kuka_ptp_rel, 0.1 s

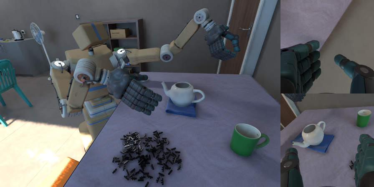R joints 80 16 80 67 -90 79, 720 79 188, 25 85 -47, 89 -39 -23, 156, tips 0 -96 181, 43 94 184, 14 94 184, -14 94 184, -43 94 184. L joints 85 66 59 32 -97 -126, 747 644 260, 62 32 -71, 13 86 50, 37, tips 0 33 181, 43 -30 184, 14 -30 184, -14 -30 184, -43 -30 184. Torso joints 179. Camera 1206 -224 490, -77 42 -49, 51 86 -7

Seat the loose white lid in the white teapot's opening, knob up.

R: PTP_REL {A1 -0.44, A2 1.30, A3 0.73, A4 0.31, A5 0.13, A6 0.78}
L: GRIP(37.3)
